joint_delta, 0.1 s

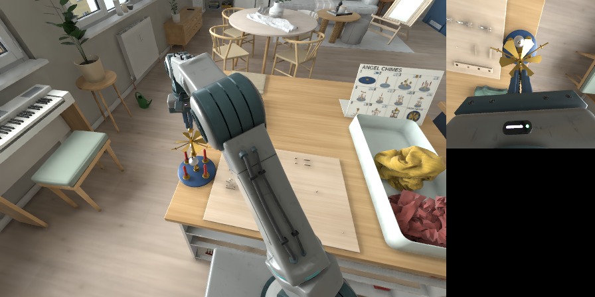R joints -49 40 -18 70 13 72 16, 535 386 289, -1 0 -100, -26 97 0, 4. Torso joints 614. Base. Head 10 48. Camera 1 164 784, 66 12 -74, 17 -99 0

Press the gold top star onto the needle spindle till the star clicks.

R497495499510500494505496 B500500500
